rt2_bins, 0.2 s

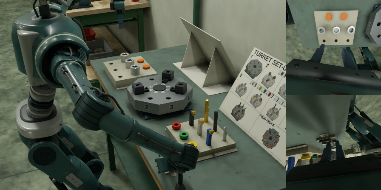R 309 -447 27, 0 73 -69, -100 1 0, 14. L 407 359 280, 0 0 -100, -25 -97 0, 54. Base. Camera -49 -1308 798, 28 84 -47, 94 -34 -4

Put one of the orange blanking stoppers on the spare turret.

0 132 130 148 120 128 130 138 135 123 119 128 128 89 131 128 128 128
